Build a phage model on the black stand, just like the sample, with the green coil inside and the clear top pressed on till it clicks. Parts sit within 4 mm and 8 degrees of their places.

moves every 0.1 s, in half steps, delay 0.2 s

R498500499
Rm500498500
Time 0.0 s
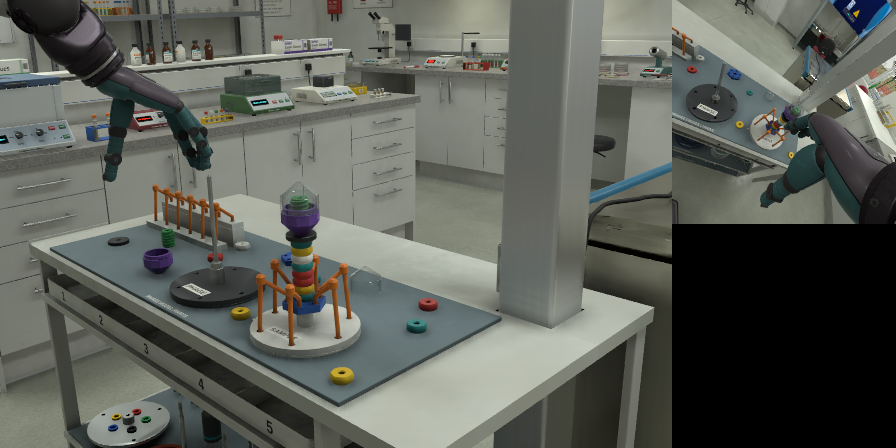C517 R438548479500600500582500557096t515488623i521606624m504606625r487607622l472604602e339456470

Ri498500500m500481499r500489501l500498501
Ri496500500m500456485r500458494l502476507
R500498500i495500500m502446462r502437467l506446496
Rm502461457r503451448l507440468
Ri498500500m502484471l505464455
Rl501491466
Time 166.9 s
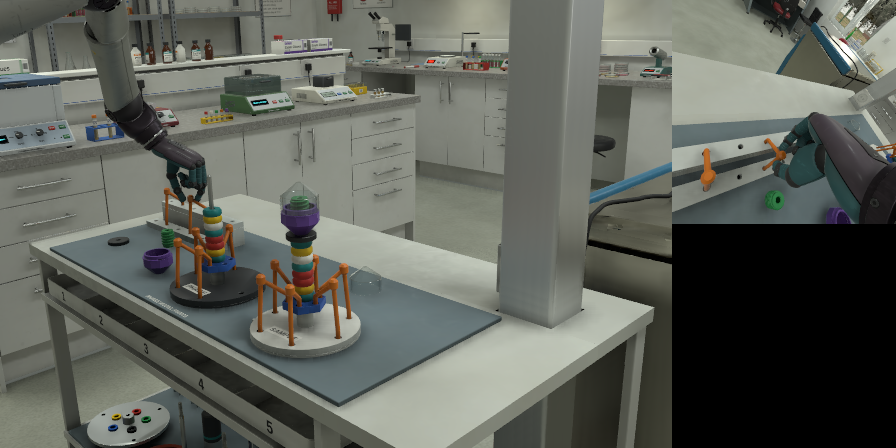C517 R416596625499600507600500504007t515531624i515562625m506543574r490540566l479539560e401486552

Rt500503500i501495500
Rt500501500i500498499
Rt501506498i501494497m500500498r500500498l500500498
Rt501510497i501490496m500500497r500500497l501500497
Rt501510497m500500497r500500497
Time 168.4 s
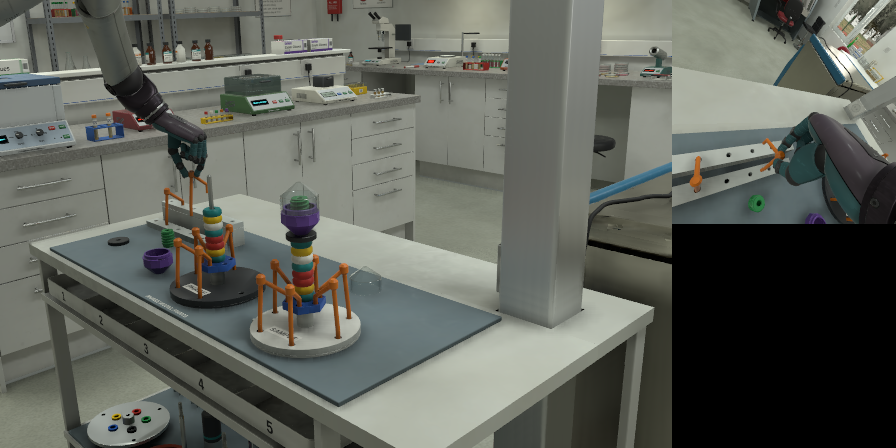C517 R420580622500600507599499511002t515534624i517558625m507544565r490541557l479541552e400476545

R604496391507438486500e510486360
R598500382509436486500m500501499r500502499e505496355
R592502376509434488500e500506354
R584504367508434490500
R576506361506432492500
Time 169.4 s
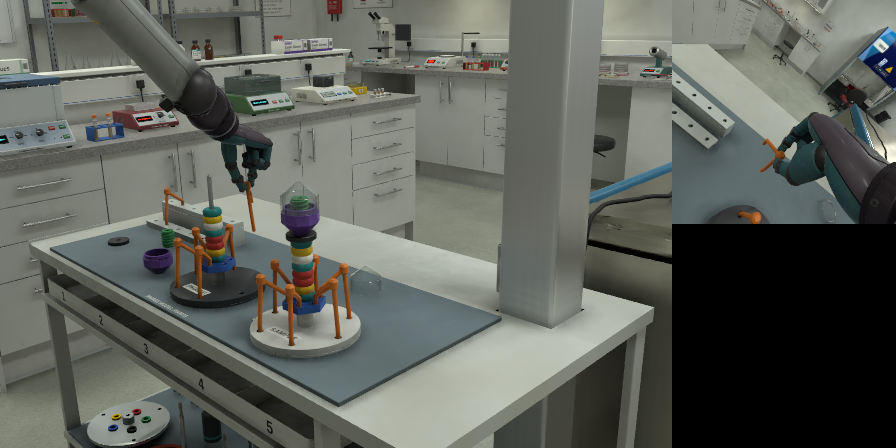C517 R455578575502599515555487582003t515534624i517558625m507545563r490543556l478541551e399469498

R506498344485436508500
R493510350487438505500
R481528361489438505500e510536471
R472550391492448502500e514544474
R467564440496464501500
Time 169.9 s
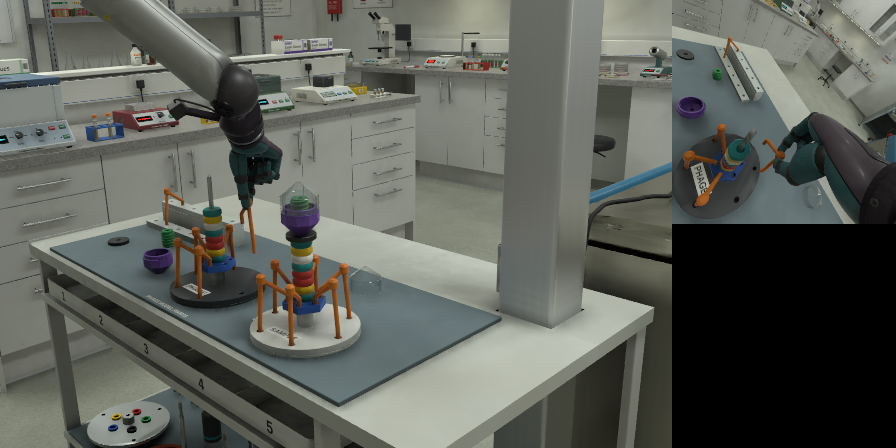C517 R458579545494600505515496599003t515534624i517558625m507545563r490543556l478541551e398470493

R469560481t502510497
R478540501
hold
hold
hold
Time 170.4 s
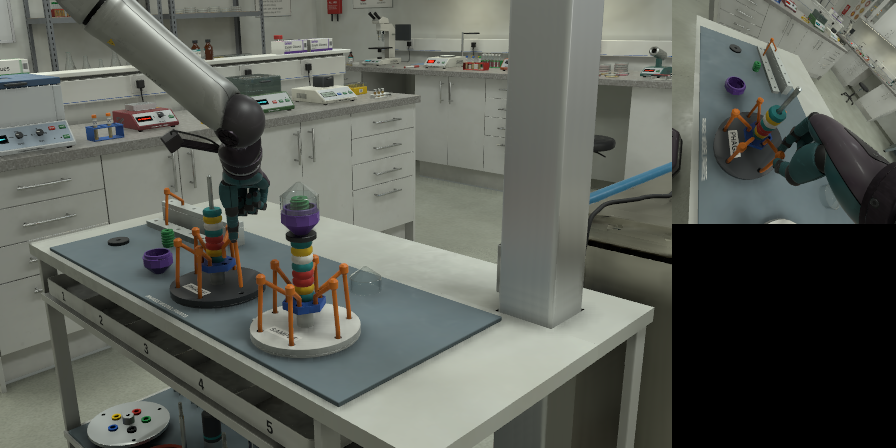C517 R453589535492600502495498600003t516534624i517558625m507545563r490543556l478541551e401478489

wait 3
R497498503
hold
R497498503
R497498503
hold
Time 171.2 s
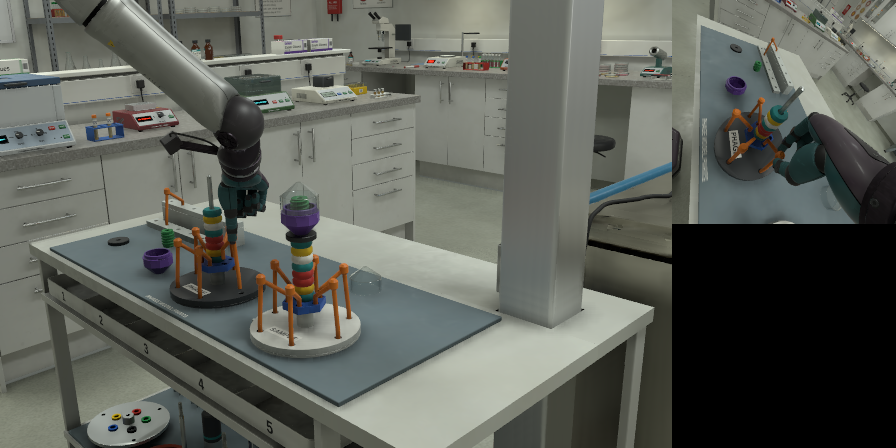C517 R453590535492600502495498600003t516534624i517558625m507545563r490543556l478541551e401478489

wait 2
R498500499502496501500
R500502498503494503500
R503506497505492505500
R503508497505492505500
R501512498
R500514498502496501500
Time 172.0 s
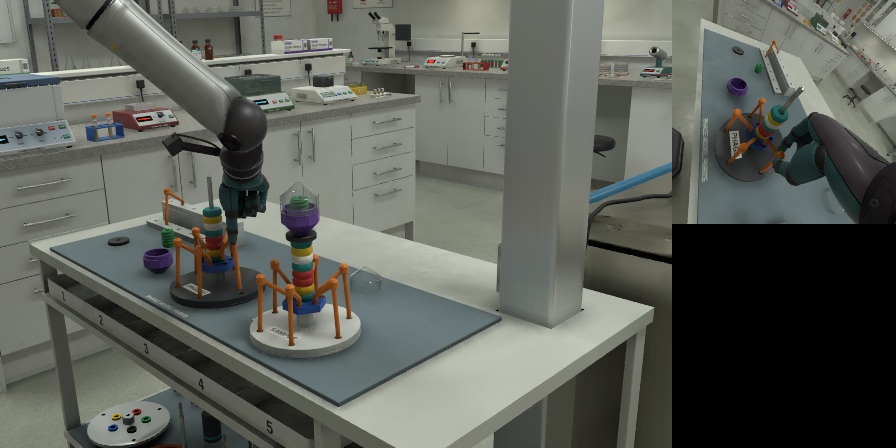C517 R453590535491600503493497600003t516534624i517558625m507545563r490543556l478541551e402480489

R498518499
R498520499
hold
hold
hold
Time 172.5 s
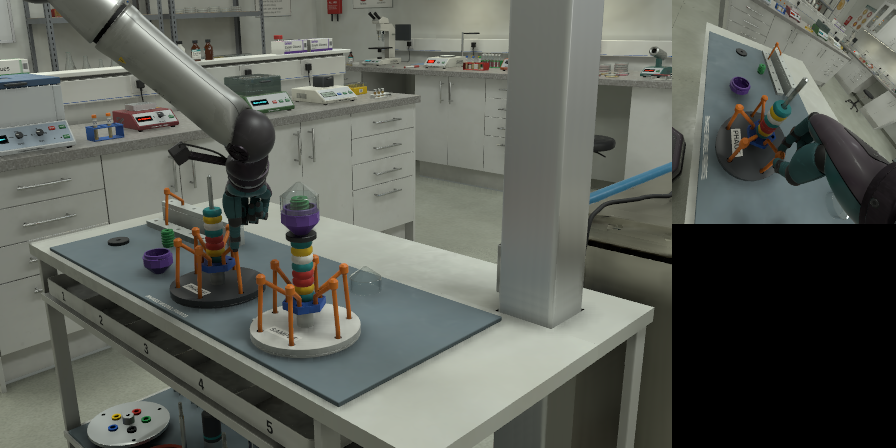C517 R454593535489599504490495599003t516534624i517558625m507545563r490543556l478541551e404484489

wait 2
Rt501507498i500493498
Rt500502499i500498499
Rt500499500i500501500
Rt500497500i500503500
Rt500495500i500505500
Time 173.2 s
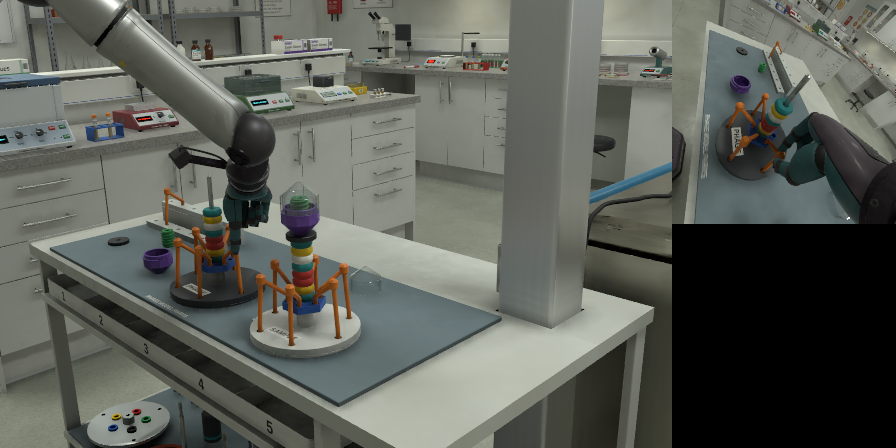C517 R454594535489599504490495599004t516533624i516559625m507545563r490543556l478541551e404485489

R498500500t500492500i500509500m500498504r500498503l500500503
Rt499495500i499507500m500499504r500499503l500499503
Rm500499508r500498506l501498506
R496496501m500499507r500499504
R496482501t500499501m500500506l500500503
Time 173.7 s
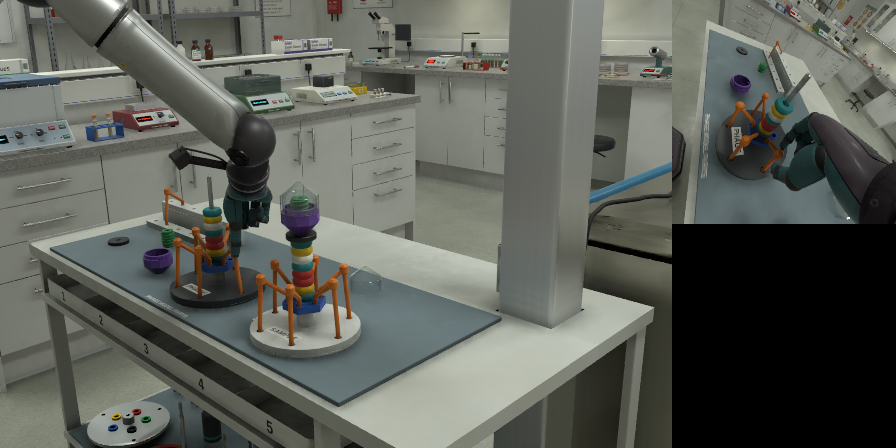C517 R454595535489599504490495599015t515526624i516568625m507544566r490542559l478541554e404485489

R497464503m500500502r500500502l500500502
R497434507500502498500m499500502r500500502l500500502
R495412515500506498500r500500502
R493408547500516500500r500500502
R488420581500530500500
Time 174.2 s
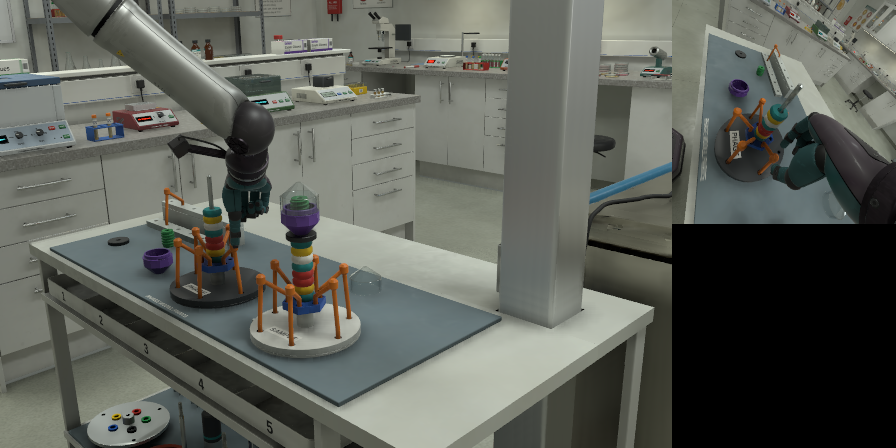C517 R454589536489599504490495599016t515525625i515569625m506543574r490541564l478539559e403482489

R486446614502540500500r500499501
R484470631502548500500
R479488638504552499500
R475494639503554497500
R468498641505554497500
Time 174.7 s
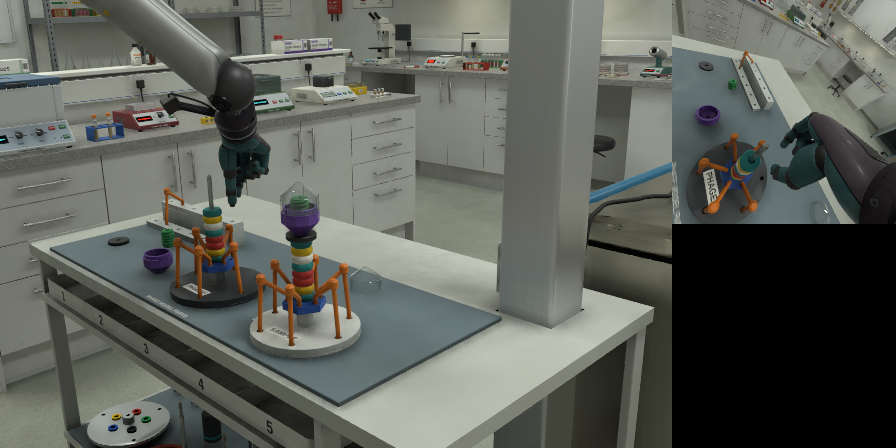C517 R452576554491599507513494599016t515525625i515569625m506543574r490540566l478539559e398469494

R461500639505554495500
R455502638505556497500
R447504634503556497500
R439504634501556498500
R432504631498556499500e512508577
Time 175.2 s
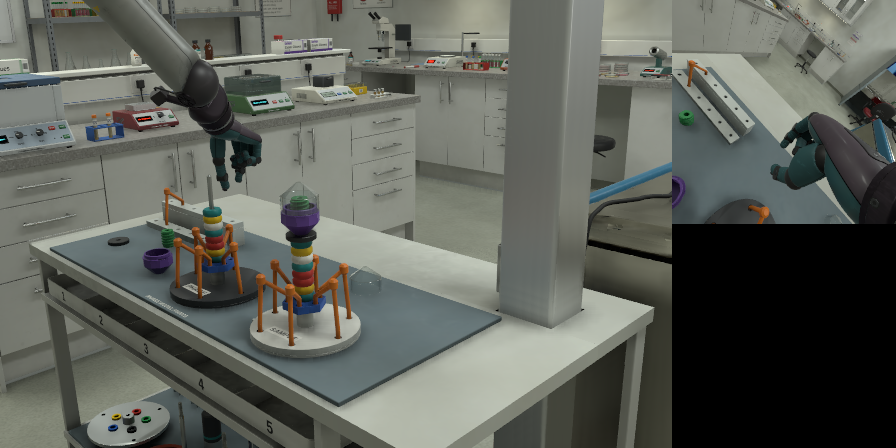C517 R446577582496599512548491587016t515525625i515569625m506543574r490540566l478539559e397464503

R425504627496556499500e510510594
R422506621494556501500e508514611
R417506618495556503500
R412504615495556505500
R405502613495556505500e481518638
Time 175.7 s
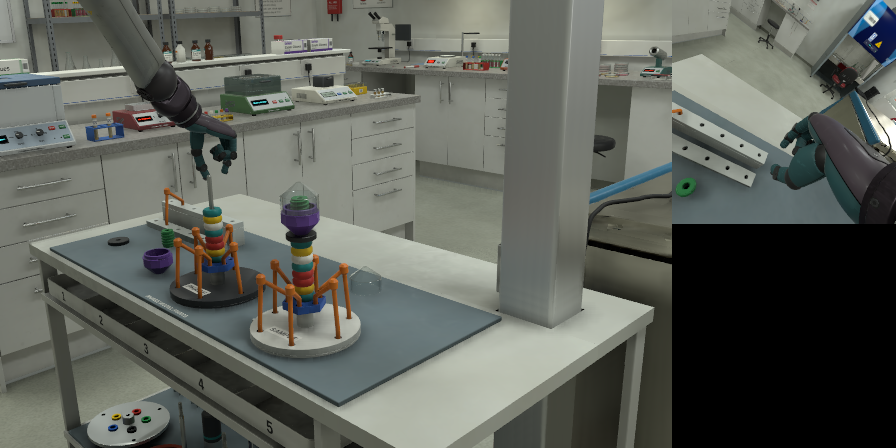C517 R433578607500599512577492563016t515525625i515569625m506543574r490540566l478539559e399466519

R400502608495556505500e476526635
R394504601495554505500
R393508593495552505500
R395520586495550505500
R403540578497546505500
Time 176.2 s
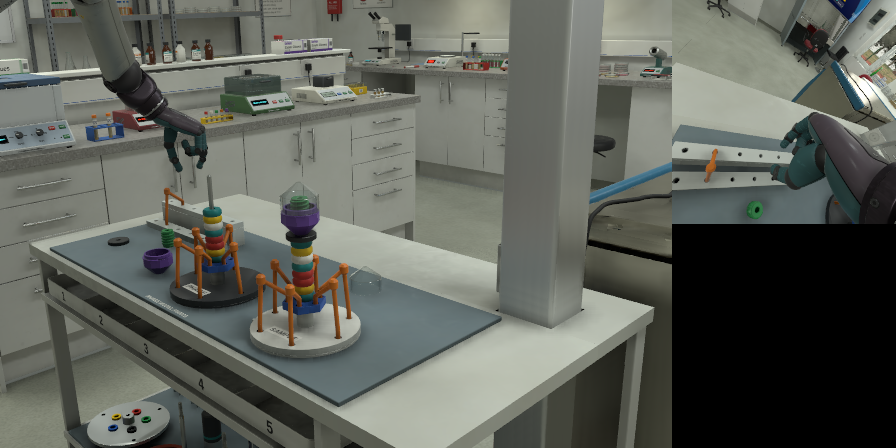C517 R415579629500600509595497530016t515525625i515569625m506543574r490540566l478539559e396469545

R429558558499532502500
R457566535500520500500
R483550514500508500500
R495528503
hold
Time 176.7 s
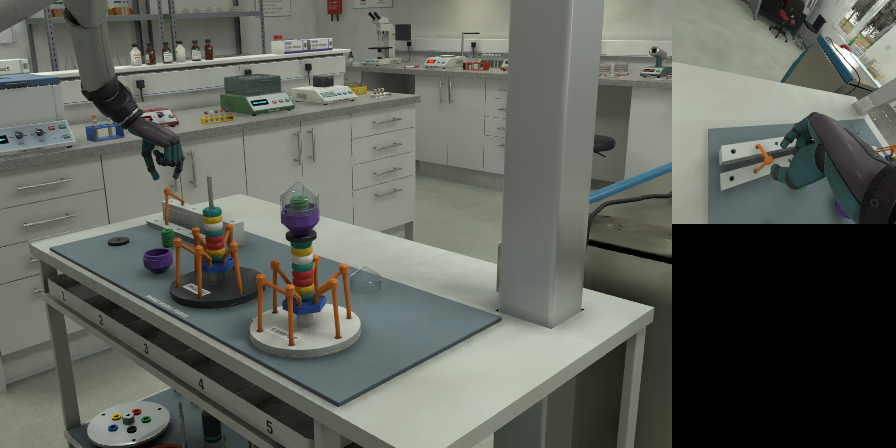C517 R400588642500600507600500506016t515525625i515569625m506543574r490540566l478539559e390480567

hold
hold
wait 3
R503498493
hold
hold
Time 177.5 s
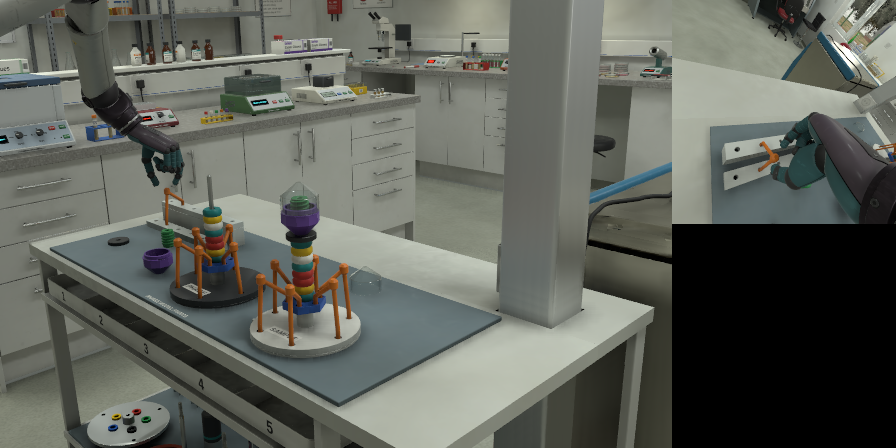C517 R399590643500600507600500505016t515525625i515569625m506543574r490540566l478539559e389483569

hold
hold
R498512499t500502500i500498501
R498524500t500505499i500498500m500501500
R497530503t500502500
R499528502
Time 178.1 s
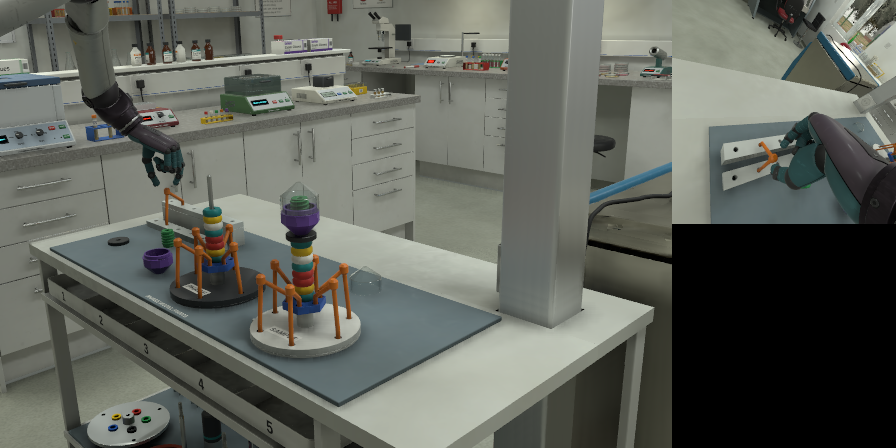C517 R400591643500600507600500505015t515525625i515569625m506543574r490540566l478539559e389483569

R498518500
hold
hold
hold
hold
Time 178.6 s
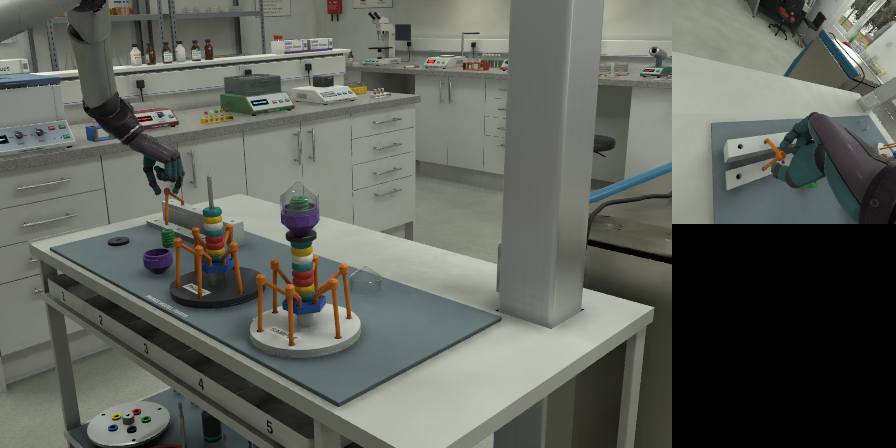C517 R399596643500600507600500505013t515527625i516567625m506544574r490540566l478539559e389486571

Rt500505500i500496500
hold
Rt500505500i500496500
Rt500505500i500496500
Rt500505500i500496500
Rt500505500i500496500
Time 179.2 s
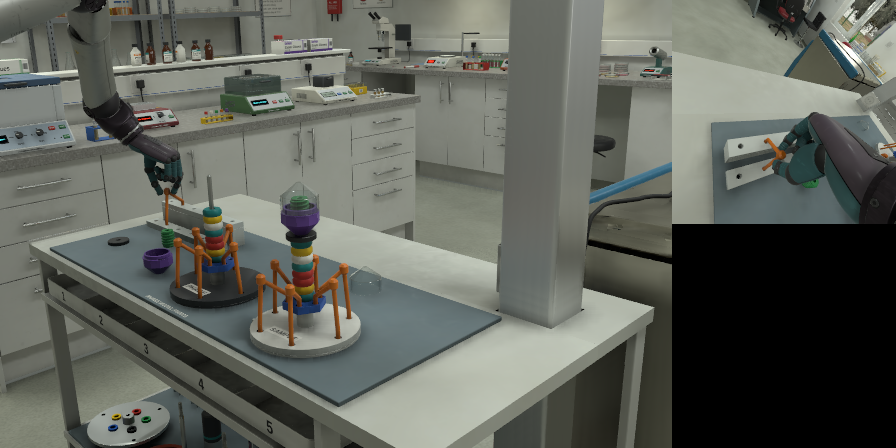C517 R399596643500600507600500505006t515533625i516563625m506544574r490540566l478539559e389486571

Rt500503499i500498499
Rt501507497i501494498m500500498r500501499l501500499
Rt501511496i502490496m500500497r500500497l501500497
Ri502489496m500500497
Rm500500497r500500497l500500497
Rt501511496i501490497m500500497r500500497
R499488496t500508498i500494499m500500497r500500497l500500498
